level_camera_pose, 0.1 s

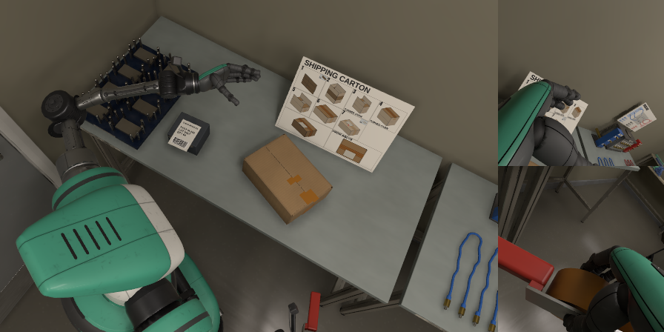R 304 1340 -18, 6 100 -1, 98 -6 -18, 49, tips 14 15 124, 21 78 126, 5 79 124, -12 77 122, -27 76 109. L 61 880 650, 87 1 -50, -50 1 -87, 96, tips 15 12 123, 21 -106 124, 4 -106 125, -12 -107 121, -28 -105 102. Base. Camera 2122, 7 91 42, 100 -8 0
R576835246506600499598494482049t500500500i500500500m500500500r500500500l500500500 L515720413587501450450501413096t500500500i500500500m500500500r500500500l500500500 B500500500

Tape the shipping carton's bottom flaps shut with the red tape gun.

R580827248509600500599491492034t501532492i500481496m500492499r500498499l500498500 Lt500499501
